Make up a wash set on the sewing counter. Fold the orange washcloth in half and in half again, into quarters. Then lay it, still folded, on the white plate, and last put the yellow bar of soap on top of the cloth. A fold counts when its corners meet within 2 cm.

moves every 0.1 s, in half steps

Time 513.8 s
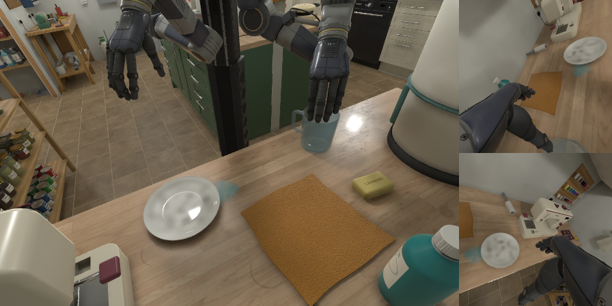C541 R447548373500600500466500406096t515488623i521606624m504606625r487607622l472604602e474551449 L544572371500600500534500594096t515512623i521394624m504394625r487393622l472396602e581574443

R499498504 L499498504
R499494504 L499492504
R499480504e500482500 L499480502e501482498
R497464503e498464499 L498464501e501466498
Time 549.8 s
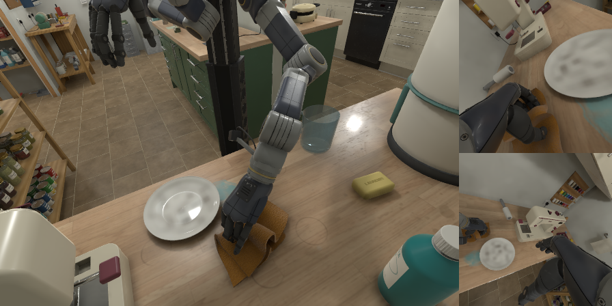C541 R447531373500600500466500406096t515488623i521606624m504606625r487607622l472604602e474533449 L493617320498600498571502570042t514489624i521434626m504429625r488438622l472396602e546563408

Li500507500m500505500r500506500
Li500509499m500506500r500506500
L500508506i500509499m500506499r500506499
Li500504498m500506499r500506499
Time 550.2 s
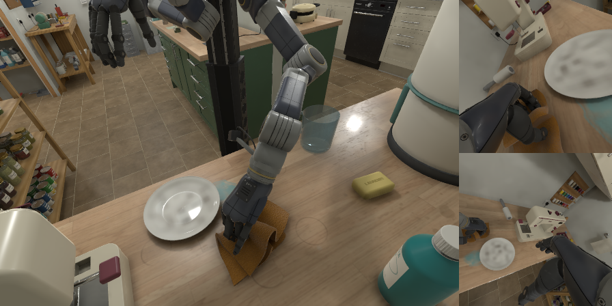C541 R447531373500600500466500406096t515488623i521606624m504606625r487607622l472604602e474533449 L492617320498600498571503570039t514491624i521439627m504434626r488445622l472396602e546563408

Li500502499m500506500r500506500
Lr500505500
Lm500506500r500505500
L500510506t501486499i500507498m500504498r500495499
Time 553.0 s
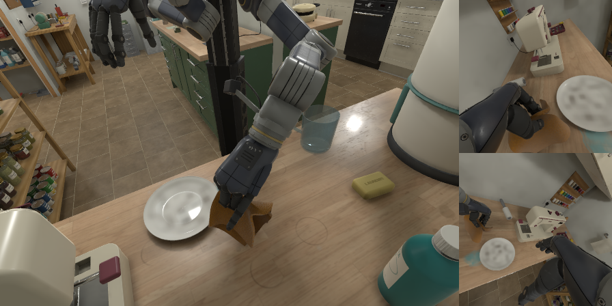C541 R447531373500600500466500406096t515488623i521606624m504606625r487607622l472604602e474533449 L489588319481597512564503577006t513474624i521452625m505452626r488453621l472398603e548552402

L459484490500466508500
L459492490498466508500
L459496490496464505500
L457498489496464505500t508458481
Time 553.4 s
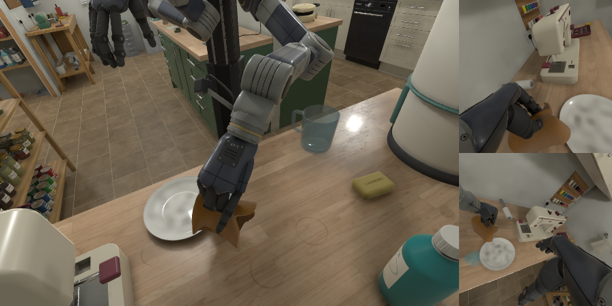C541 R447531373500600500466500406096t515488623i521606624m504606625r487607622l472604602e474533449 L479585315472596504539507592006t511473624i521452625m505451626r488451621l472398603e546553402

L457500489496464505500
L457500489496464505500m500514492
L457498491496466507500e472498488
L457498489496464507500
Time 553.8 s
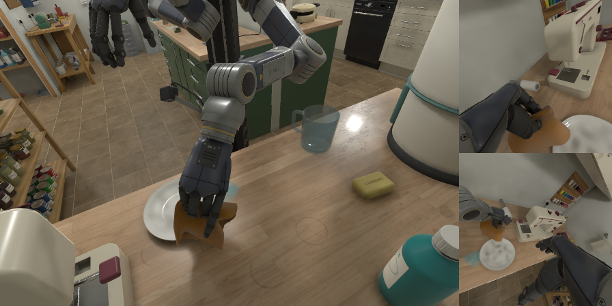C541 R447531373500600500466500406096t515488623i521606624m504606625r487607622l472604602e474533449 L470586312468595494513510599006t509473624i521452625m504451627r487451622l472398603e541554400

L457498489496464505500
L457500491496464505500
L459498490496464505500
L459498490496468505500
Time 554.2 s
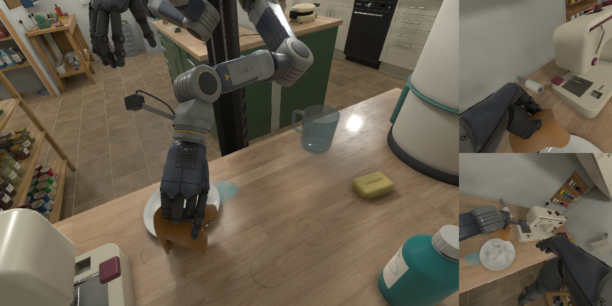C541 R447531373500600500466500406096t515488623i521606624m504606625r487607622l472604602e474533449 L461586309467593483486513598005t508472623i521453625m504450627r487450622l472398603e531554398

L475498494497478503500
L491498502
Lt512459482
hold
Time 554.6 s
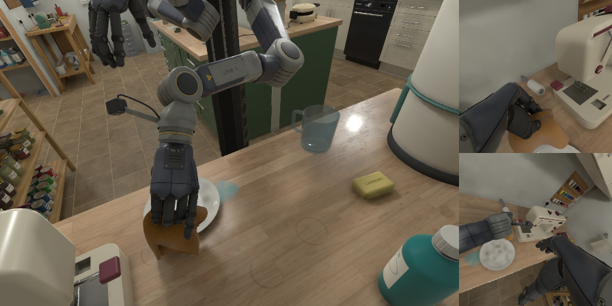C541 R447531373500600500466500406096t515488623i521606624m504606625r487607622l472604602e474533449 L458586307468592479476513596005t507472623i521453625m504450627r487450622l472398603e527554397

hold
L497498503
hold
hold
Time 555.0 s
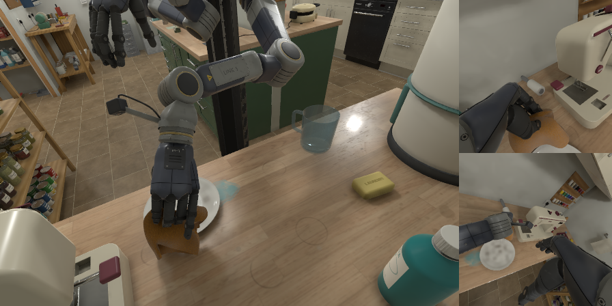C541 R447531373500600500466500406096t515488623i521606624m504606625r487607622l472604602e474533449 L458586308468592479477513596005t507472623i521453625m504450627r487450622l472398603e526554397

hold
hold
hold
L498504506485500495500
L499512510471498491500
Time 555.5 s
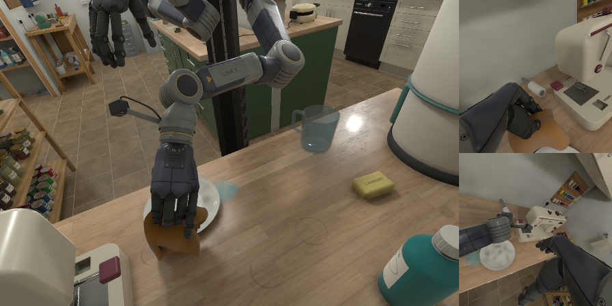C541 R447531373500600500466500406096t515488623i521606624m504606625r487607622l472604602e474533449 L458587308470591473477521595005t507472623i521453625m504450627r487450622l472398603e527555398

L497518516467498490500e511530518
L494518519466500490500
L495522524466498488500
L493526529468498488500
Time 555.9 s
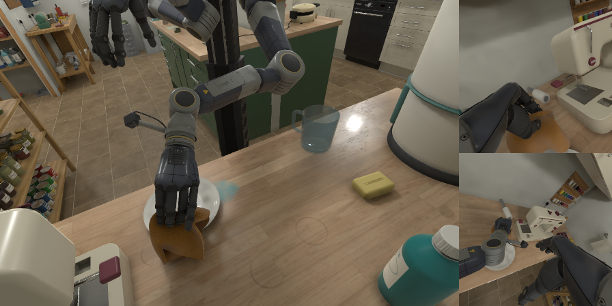C541 R447531373500600500466500406096t515488623i521606624m504606625r487607622l472604602e474533449 L457591311477584450479545587005t507471623i521452625m504449628r487449622l472398603e529563402

L489532536470498489500
L487534544474498490500
L488534548480498492500
L490532547483498493500
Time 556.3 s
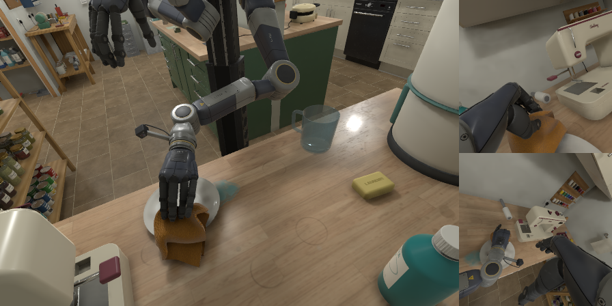C541 R447531373500600500466500406096t515488623i521606624m504606625r487607622l472604602e474533449 L455598319483575436481561577005t508471623i521452625m504449628r487449622l472398603e529571409

L490530547487498494500e496520520
L488528548489498495500e495516517
L489526549493498496500e494516519
L489524551497498497500e494518519
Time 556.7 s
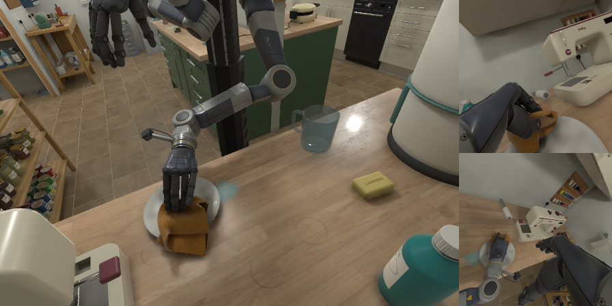C541 R447531373500600500466500406096t515488623i521606624m504606625r487607622l472604602e474533449 L453604329486571431482566573005t508471623i521452625m504449628r487449622l472398603e528576414

L489522551499498498500e493516517
L487520550499498498500
L489516551501498498500
L487514550501498498500
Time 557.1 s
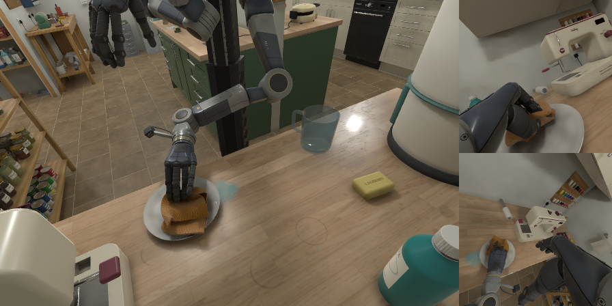C541 R447531373500600500466500406096t515488623i521606624m504606625r487607622l472604602e474533449 L451609340488572431482567572005t508471623i521452625m504449628r487449622l472398603e527579418

L489510545
L490506534501498498500
L494504519
hold
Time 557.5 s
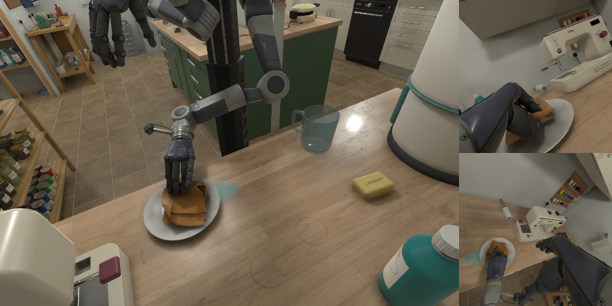C541 R447531373500600500466500406096t515488623i521606624m504606625r487607622l472604602e474533449 L450610346490572431482567572005t507471623i521452625m504449628r487449622l472398603e526581421

L499500502
hold
Lt512461483i497521489m501515491r501506497
Lt510473490i499509495m500505495r500497499l500504502
Lt508497499i500486501m499487498r500486500l500511505
Lt507516501i501470500m499474498r500474501l501516505
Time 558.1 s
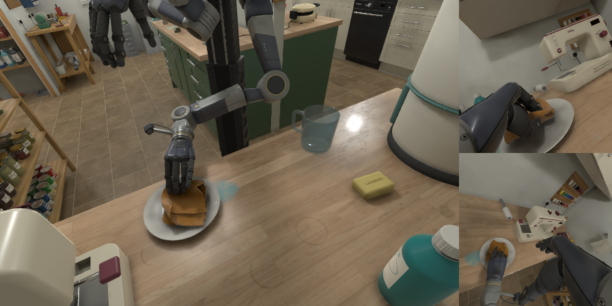C541 R447531373500600500466500406096t515488623i521606624m504606625r487607622l472604602e474533449 L450610346490572431482567572008t509469623i523448626m504444627r487444622l472402605e526581421

Lt507520502i500470500m500471499r501473499
Lt504522501i498475498m501480498r500482499
Lt501509500i498490499m501492499l500503500
Lt500501500i499498500
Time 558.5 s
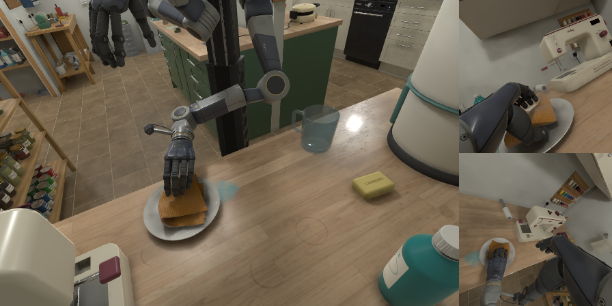C541 R447531373500600500466500406096t515488623i521606624m504606625r487607622l472604602e474533449 L450610346490572431482567572058t516490624i521416625m504417625r487418622l473415609e526581421

Lt499498500m500501500
Li500502500m500501500
Li500501500
hold
L498498506
L494492521504500499500
L488486538511498499500
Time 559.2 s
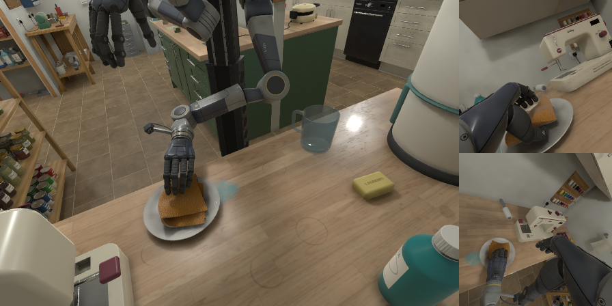C541 R447531373500600500466500406096t515488623i521606624m504606625r487607622l472604602e474533449 L449610347490573432482566573055t515488624i521418625m504418625r487418622l473416609e526582421

L488480548515496498500
L487474550520496498500e486500498
L495462538526494495500e486492485
L504452522533492495500
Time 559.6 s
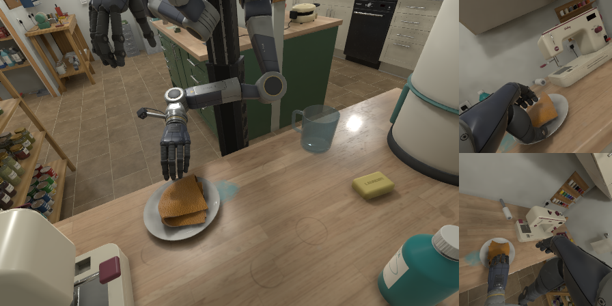C541 R447531373500600500466500406096t515488623i521606624m504606625r487607622l472604602e474533449 L448604357494582444481554582055t515488624i521418625m504418625r487418622l473416609e523582421

L510448509535494496500
L512446502535494494500
L515448500535494494500
L510454501530496497500
